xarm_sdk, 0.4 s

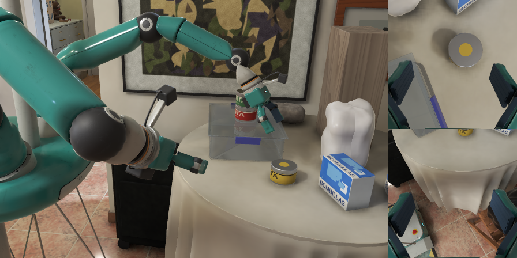R 538 -300 260, 35 79 -51, 89 -44 -7, 96. L 767 154 156, 55 -21 -81, -34 -94 0, 96. Camera 629 -918 573, -10 92 -38, 99 11 2
right.set_servo_cartesian([538.0, -300.1, 259.6, -172.3, -58.9, 57.2])
right.set_gripper_position(850)
left.set_servo_cartesian([766.9, 154.3, 156.1, 179.8, -36.2, -20.0])
left.set_gripper_position(850)

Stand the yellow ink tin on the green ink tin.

right.set_servo_cartesian([537.7, -300.1, 259.8, -172.4, -59.0, 57.3])
left.set_servo_cartesian([798.7, 114.4, 87.8, 179.9, -38.0, -22.3])
